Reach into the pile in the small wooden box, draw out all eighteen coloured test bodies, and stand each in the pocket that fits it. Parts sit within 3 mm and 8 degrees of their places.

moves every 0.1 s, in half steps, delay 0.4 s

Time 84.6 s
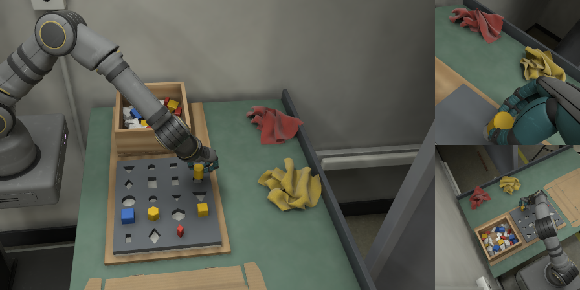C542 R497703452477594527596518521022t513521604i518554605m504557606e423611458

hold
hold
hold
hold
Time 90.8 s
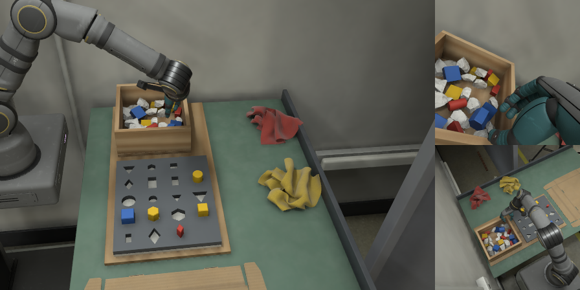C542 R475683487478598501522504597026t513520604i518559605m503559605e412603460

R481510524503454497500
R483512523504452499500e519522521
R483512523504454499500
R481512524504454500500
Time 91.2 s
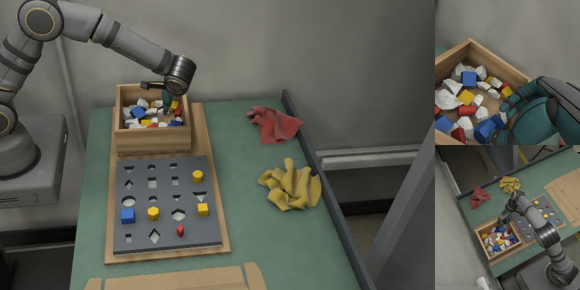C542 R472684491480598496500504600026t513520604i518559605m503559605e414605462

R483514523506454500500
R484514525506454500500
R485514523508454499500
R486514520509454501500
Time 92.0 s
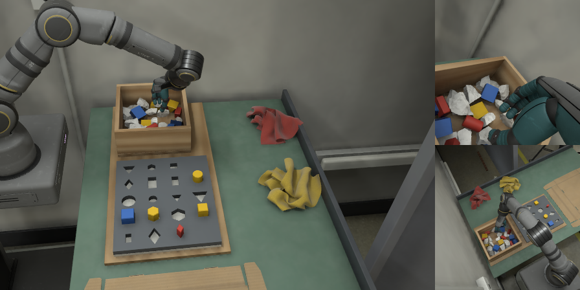C542 R467688498485599492452500588026t513520604i518559605m503559605e419611467

R493562505504482500500
hold
R499516498502496499500
hold
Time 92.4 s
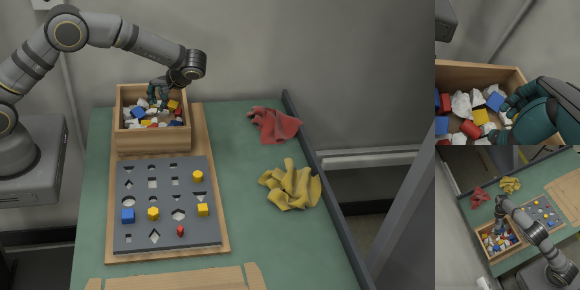C542 R464691502486599493430495571026t513520604i518559605m503559605e423615469

hold
hold
R497508497505500496500
R492518497509498490500
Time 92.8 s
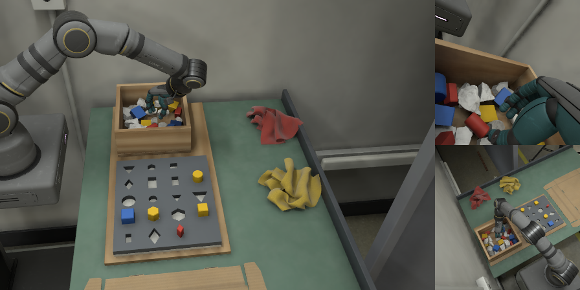C542 R464699503487599494425494566026t513520604i518559605m503559605e425619471

R489532498513496484500e487484500
R487542499514496482500
R489544500512496487500
R492540501
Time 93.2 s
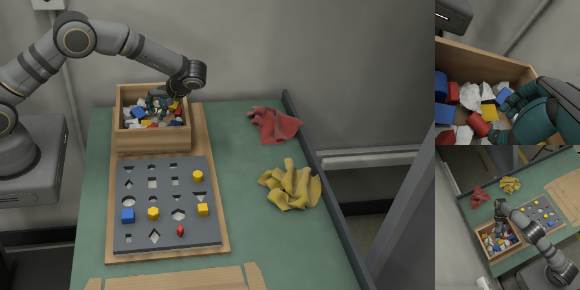C542 R463700502488599495424494565026t513520604i518559605m503559605e425619471

R496534500
R498526501
R498516501
R500508500
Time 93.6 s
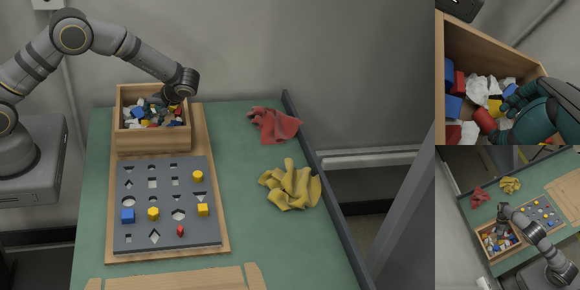C542 R462706503496600502423495563026t513520604i518559605m503559605e424617470

hold
Rm500501501
hold
Rm500501502
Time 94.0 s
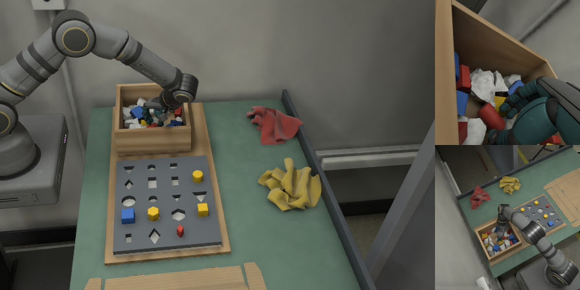C542 R461709503496600503422495563026t513520604i518559605m503559605e425618471

Rm500502502
R502506495499500498500
R503508492
R503508492497502497500
Rm500501502
hold
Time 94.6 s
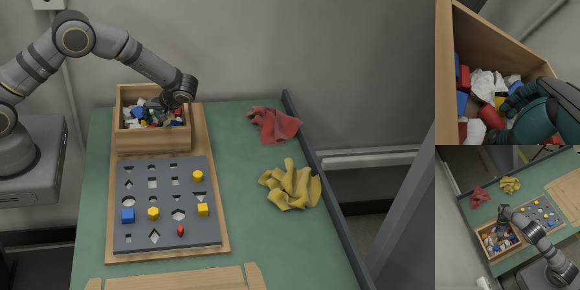C542 R461709503496600504422495563026t513520604i518559605m504558605e425619471

hold
hold
R501502497500500500500m500498500
Rm500498499
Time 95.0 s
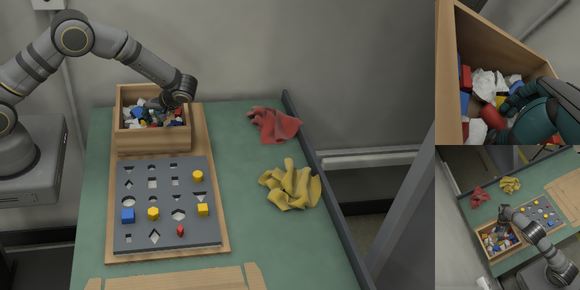C542 R461709502497600503422496563027t513520604i518559605m504561605e425618470

hold
Rt500502501i500497500m500497499
Rt500504500i500495500
Rt500504500m500498499
Rt500505500i500494500
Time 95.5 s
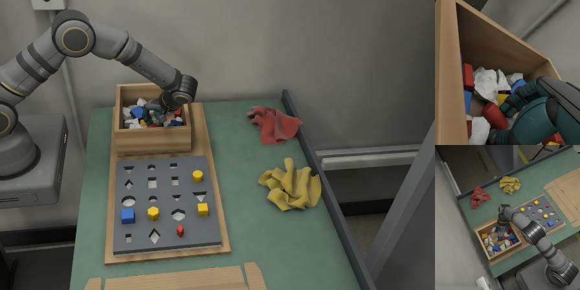C542 R462710502497600503423496563027t513520604i518559605m504561607e425618471

Rt500504500i500494499
Ri500499500
Rt500504500
Rt500502500
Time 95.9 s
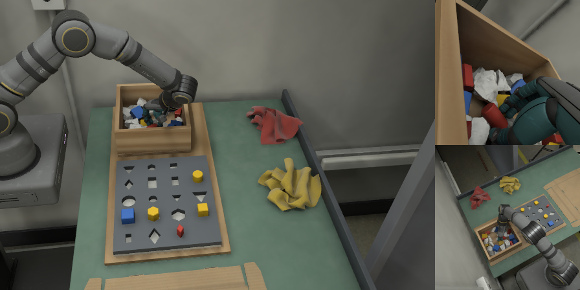C542 R461710502497600503423496563023t513523604i518557606m504559606e425618471

Rt500503499i500496499m500498500
Rt501505498i500493498m500497499
hold
hold
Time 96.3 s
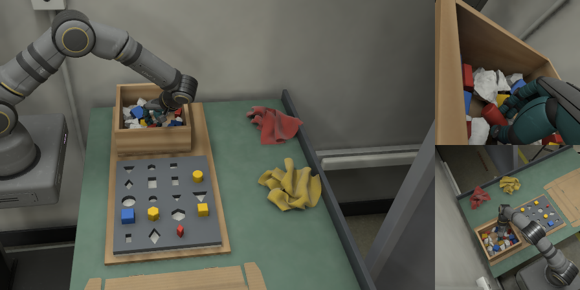C542 R461710502497600503423496563018t513526605i518555606m504559605e425618471

hold
hold
R503498497
R503496497
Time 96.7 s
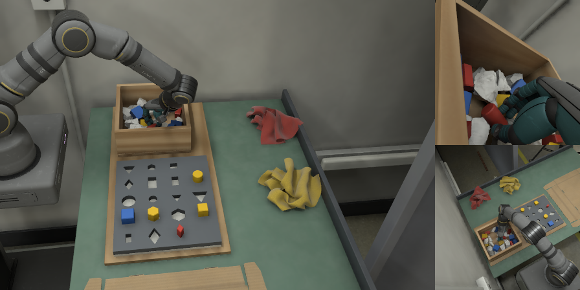C542 R461710502497600503423496563016t513527604i518554605m504559605e425618471

R503490497
R501484497
R502476499
R502470499
R502470499t501507498i499494498
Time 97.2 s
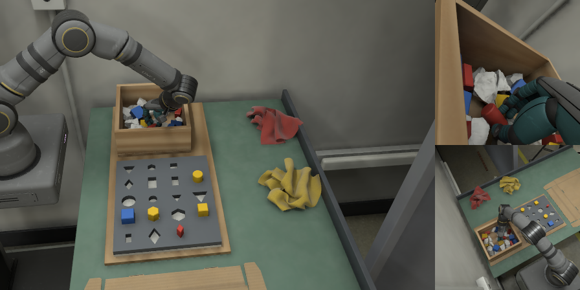C542 R462710502497600503423496563016t513527604i518554605m504558605e425618471

R502476499t501508498i499493498m500499500
Rt501509498
hold
R501496497i499492498m500499500
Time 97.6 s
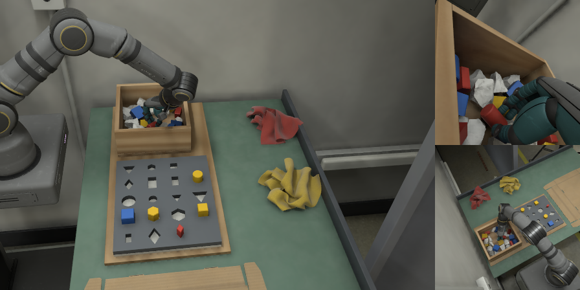C542 R462707502497600503423496563015t513527604i518554605m504557604e424617470

Ri499491498
Rm500498500
Rt502509497
hold
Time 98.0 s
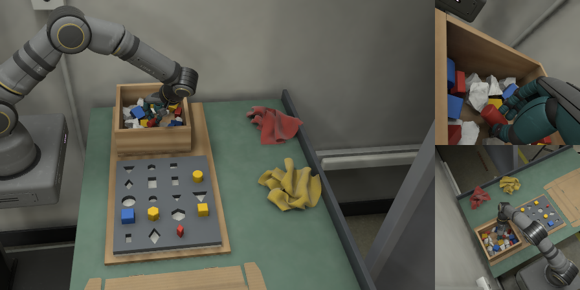C542 R462704502497600503423496563014t512528604i518554605m504556604e423616470

hold
Rt502510497i500490497m500499500
hold
Rt502507498i500492498
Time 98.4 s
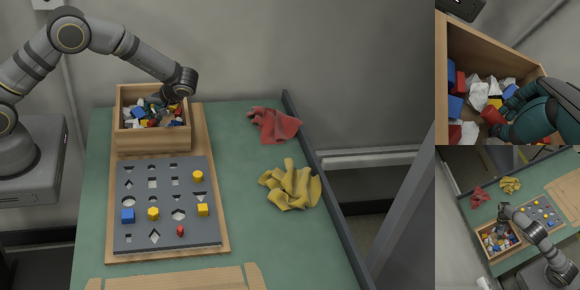C542 R462704502497600503423496563013t512528604i517553606m504554604e423616469

Rt502505499i500493498m500501500
Rt501503499m500501500
Rt500502500i500499500m499500500
Rt499498502i500500502m500497501
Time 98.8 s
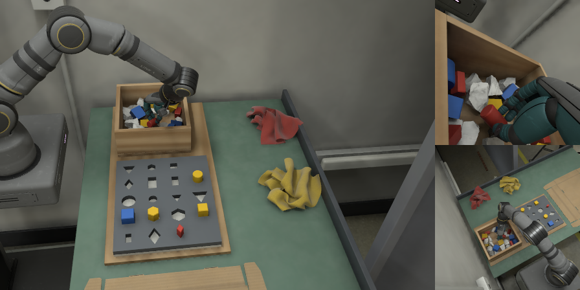C542 R462704502497600503423496563012t512529604i518553606m504554605e423616469

Rt499498502
Rt499500502i500498501m500496501
Rt500503501i500495500m500495500
Rt500504500m500494500
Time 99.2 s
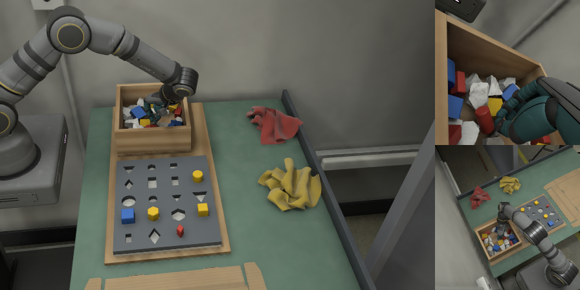C542 R462704502497600503423496563003t514535603i518546604m503554605e423616469

Rm500494500
Rm500494499
Rm500499499
Rt500498500i500502500m500505500
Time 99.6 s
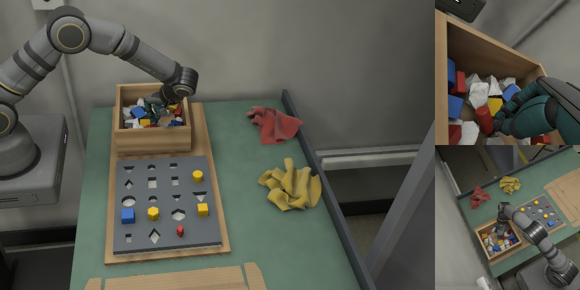C542 R462704502497600503423496563000t513534605i518544606m503549606e423616469

Rt500490500i500510501m500512500
Rt500486500i501516500m500512500
Rt500486499i500516500m500512500
Ri500512499
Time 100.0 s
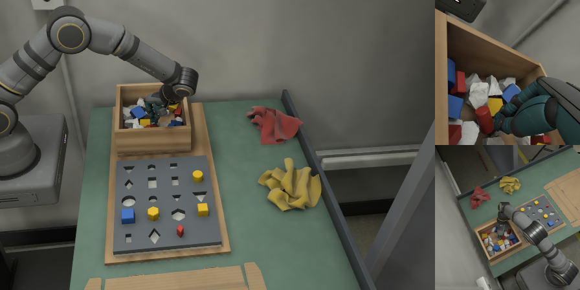C542 R462704502497600503423496563000t513535605i518543606m503544605e423616469

Ri500506498
Ri500502499
hold
hold
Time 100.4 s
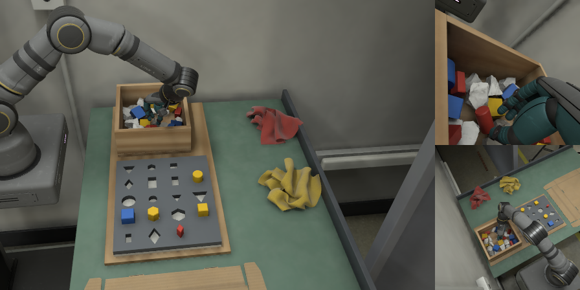C542 R462704502497600503423496563023t512522605i518557606m503558605e423616469

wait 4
R494500496504508499500t500502500i500499500m500499500
R488500490507516497500t501506499i500496499m500498499
R481498484511526496500t500502500i500499500m500499500
R480498480513532495500t500505500i500497500m500498500
R479500478513534495500t500498501i500501501m500500501
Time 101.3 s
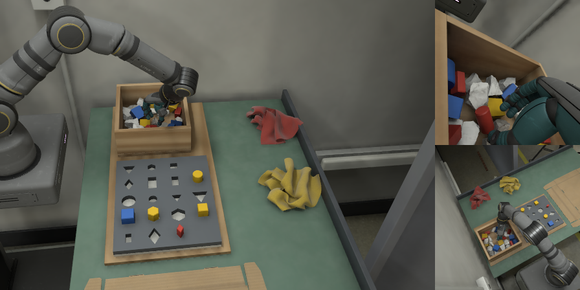C542 R462704502497600503423496563029t512518604i518560605m503561605e423616469

R480504480513532495500
R484512487509524496500
R491518493
R496522500
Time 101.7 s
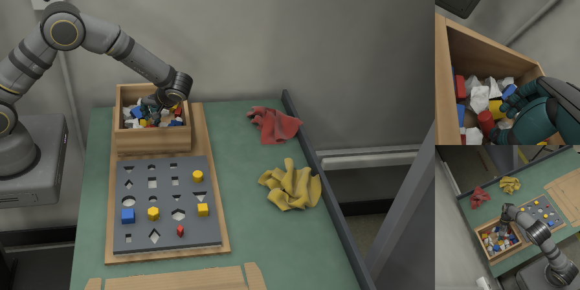C542 R460704501500600508430494571024t513522604i518558605m503559605e420612467

R499522503
R500520504e509512512
R501518502
hold
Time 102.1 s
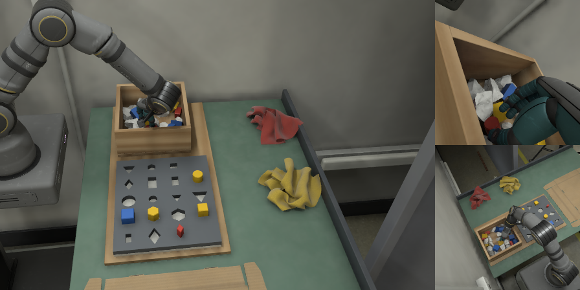C542 R457705498503599513440492580026t513521605i518559606m503559606e418608463

hold
hold
hold
Rt500499500
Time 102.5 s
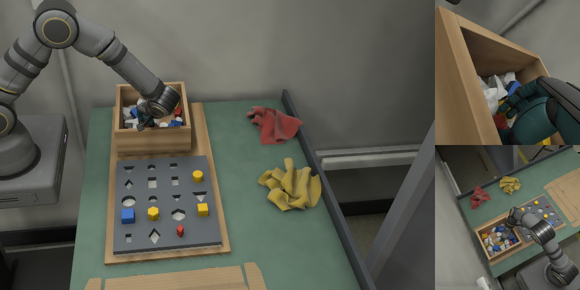C542 R457709499504599513441491580026t513520605i518559606m503559606e419609464

hold
hold
R503506501i500499499
R505510502
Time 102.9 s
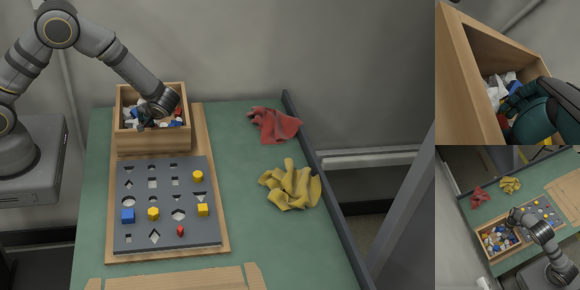C542 R457709499504599513441491580026t513520605i518559606m503559606e420610465

hold
Rt500498500
Rt499498500
Rt499497500
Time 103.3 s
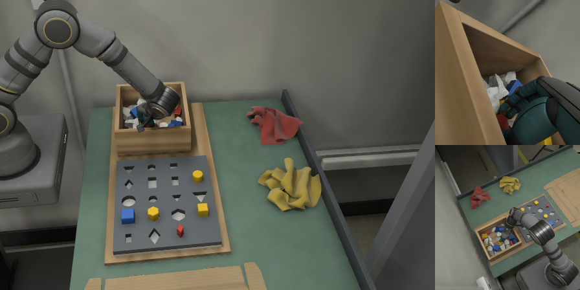C542 R457709499504599513441491580026t513520604i518559606m503559606e420610465

R503508501503500501500
Rt498497501i500500501
R503508501
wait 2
R504510505
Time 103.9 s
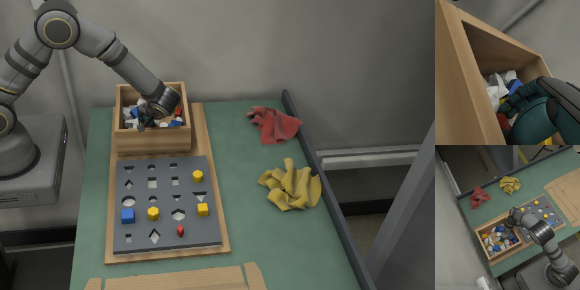C542 R458710499504599513441492581026t514521604i518558605m503559606e420610465

R505510507t497496502
hold
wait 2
Rt495496500
hold
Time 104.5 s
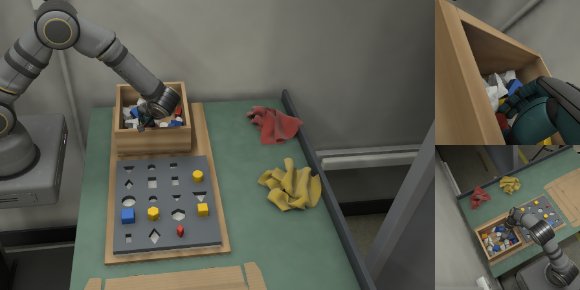C542 R458709500504599514441491581026t514520605i518559606m503559606e420610465

hold
R506510504494492496500t494497500
R504508505490488491500
R504512505486484486500t494497500
R504514505488484485500t494497500
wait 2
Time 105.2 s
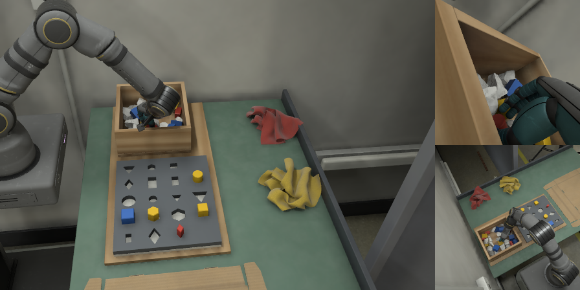C542 R458709500504599513442492581027t514520605i518559606m503559606e420610465

R504510500497496499500i500501500
hold
Rt499498500
Rt500499499i501502500
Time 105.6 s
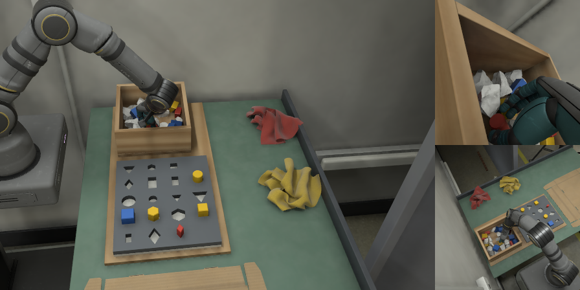C542 R458710500511599507435502576027t511519605i517558605m503559606e418609467

Rt501504499i501501500m500497499
R502510499t502506500i500501500m500495500
Rt502505500m500495500
Ri500501500m500496500
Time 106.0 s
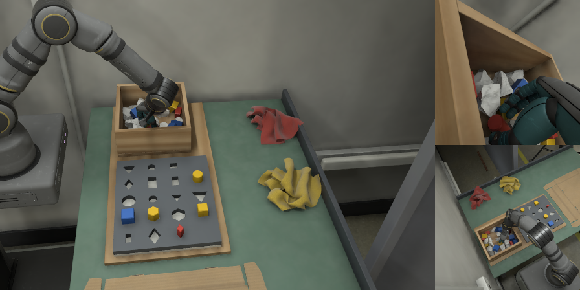C542 R458710500512599506434503575027t510518605i517557605m503559606e418609467

Rt502505500m500495500
Rm500495500
Rm500500499
Rt502504500i500501501
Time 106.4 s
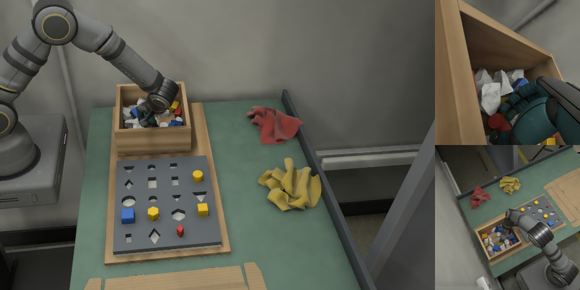C542 R458710500512599506434503575024t510520604i518559605m503555605e418609467

Rt503506499i500499500m500497499
Rt503509498i500496499m500495499
Rt503509498
Rt503509498m500496499
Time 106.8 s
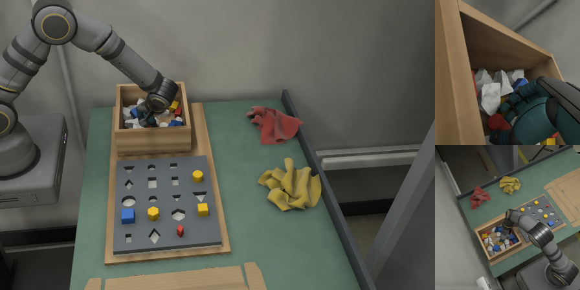C542 R458710500512599506434504575023t510520605i518559605m503553606e417609467

hold
hold
R500506500
R500504500t503506499i500501500m500499499
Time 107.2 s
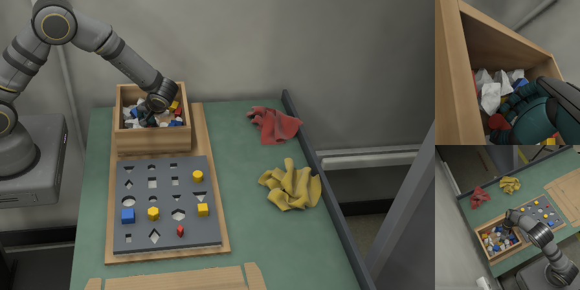C542 R458710500512599506434504575022t510521605i517557605m503553605e417609467

R501498502t503501500i500503501m500503500
R501488504t502497500i500505501m500507500
R502478506t502496500m500507500
R502468506
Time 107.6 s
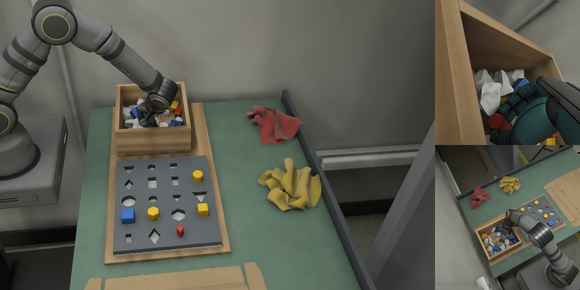C542 R458710500512599506434504575021t510521604i518556604m503554605e417609467

R504464505
R504466505
R503474503
hold
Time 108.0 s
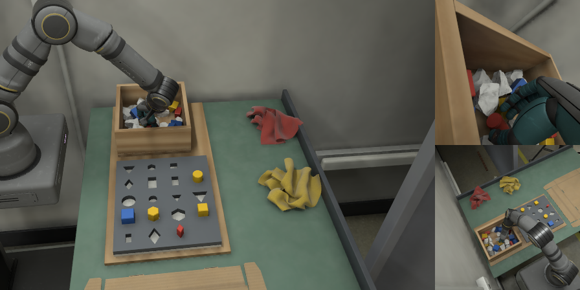C542 R458709501512599506434503575027t512520604i518560605m503559605e417609467

hold
hold
hold
R500498504500498504500t500497500i500503500m500503500
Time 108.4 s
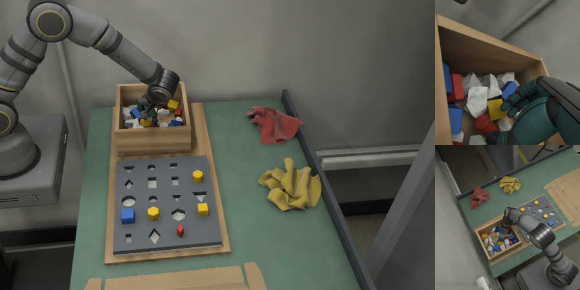C542 R459704502512599506434503575031t513518604i518561605m503561605e415607466

R499494513500496511500t500492500i500508500m500508500
R497490525500492522500
R495484532499488530500
R492484541499486537500
R490486547500484540500
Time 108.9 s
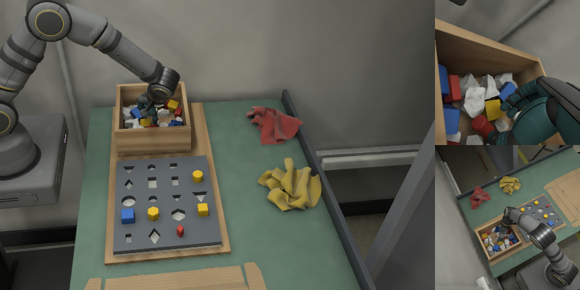C542 R459703502511599506434503575031t513517604i518561605m503562605e415607466

R489492549500484540500
R490500547500484540500
R490504547500484540500
R490508542500484539500
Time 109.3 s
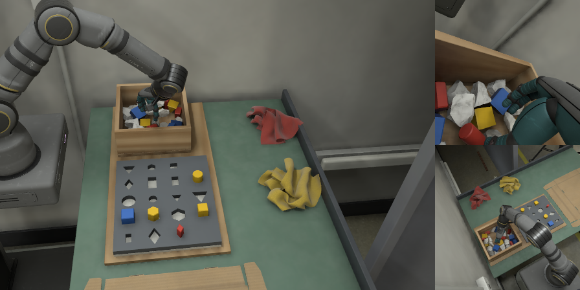C542 R458701506498600505430494571046t512510604i518568605m503569605e419611469

R490506536500486534500
R491504527499490526500
R494502517500494517500
hold
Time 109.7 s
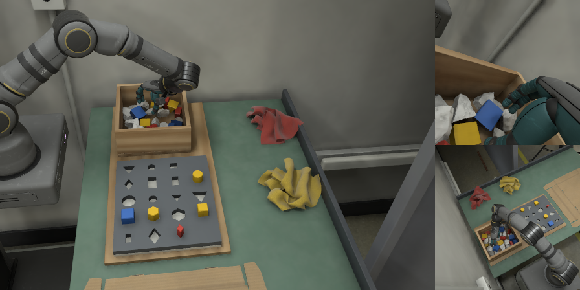C542 R455700514476597504427479565046t512510604i518568605m503569605e426621473

hold
hold
hold
R496508500498500501500m500499500
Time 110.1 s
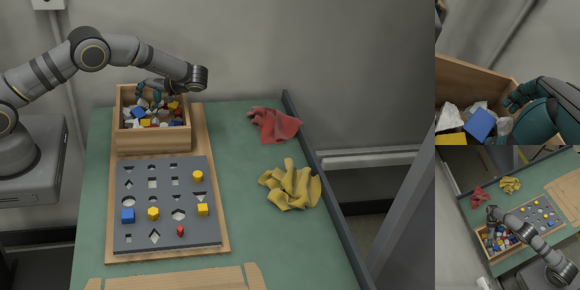C542 R453701519461592501427468561046t512510604i518568605m503569605e430631475

R491518499497498503500
R485530499496496506500
R482536498496496506500e501522515
R482536498
R484534497
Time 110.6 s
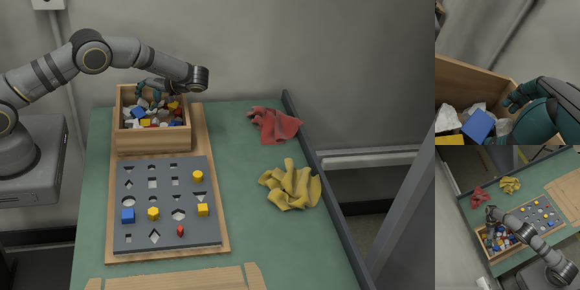C542 R453701520459591501427467560046t512510604i518568605m503569605e431633476

R487528499
R491522499
R494514500
hold
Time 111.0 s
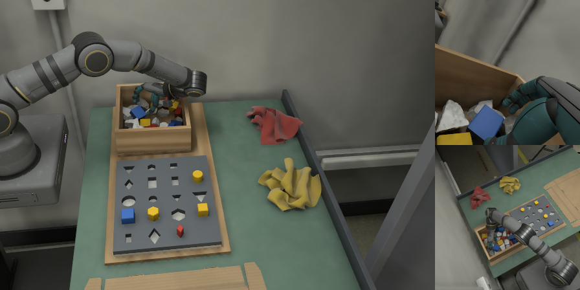C542 R451706520456590498427466560046t512510604i518568605m503568605e431635477

hold
hold
hold
Rt500505500i500495500m500495500
